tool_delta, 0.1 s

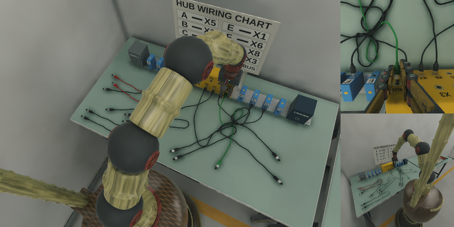R 184 959 581, 0 100 0, -90 0 44, 14. Base. Camera 1923, -8 89 45, 100 9 0

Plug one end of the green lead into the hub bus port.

R494499499500500500494 B500500500
